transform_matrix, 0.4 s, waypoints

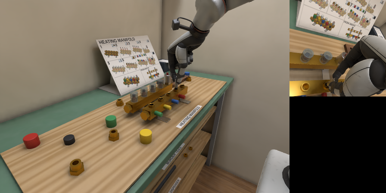R 544 -53 121, 0 1 -100, 89 -45 0, 0, tips 21 53 176, 23 81 178, 10 63 89, -15 60 80, -31 59 73. Base. Camera 209 499 321, 63 -66 -41, -73 -68 -2
matrix: 0.450 0.893 -0.001 0.544 0.893 -0.450 0.006 -0.053 0.005 -0.004 -1.000 0.121; gripper: 0.000; thumb: 0.021 0.053 0.176; index: 0.023 0.081 0.178; middle: 0.010 0.063 0.089; ring: -0.015 0.060 0.080; little: -0.031 0.059 0.073
base: 0.000 0.000 0.000

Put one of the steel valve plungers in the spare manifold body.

matrix: 0.450 0.893 -0.001 0.543 0.893 -0.450 0.006 -0.053 0.005 -0.003 -1.000 0.111; thumb: 0.022 0.067 0.172; index: 0.024 0.069 0.173; middle: 0.009 0.062 0.090; ring: -0.015 0.060 0.079
